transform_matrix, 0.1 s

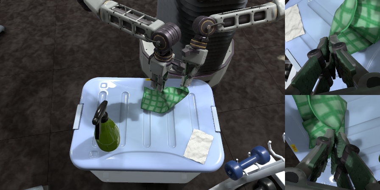R 524 -315 523, 6 -7 -100, 70 -71 9, 7. L 518 -194 504, 50 -32 -80, -65 -75 -10, 2. Camera 1094 -486 1276, -57 11 -81, 17 98 1
right matrix: 0.713 0.699 0.057 0.524 0.701 -0.710 -0.071 -0.315 -0.010 0.091 -0.996 0.523; gripper: 0.007
left matrix: 0.573 -0.651 0.498 0.518 -0.573 -0.752 -0.324 -0.194 0.586 -0.100 -0.804 0.504; gripper: 0.002

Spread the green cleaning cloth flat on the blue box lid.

right matrix: 0.656 0.749 0.093 0.535 0.754 -0.651 -0.088 -0.324 -0.005 0.128 -0.992 0.548; gripper: 0.006
left matrix: 0.502 -0.746 0.438 0.535 -0.691 -0.650 -0.316 -0.195 0.521 -0.144 -0.841 0.543; gripper: 0.000
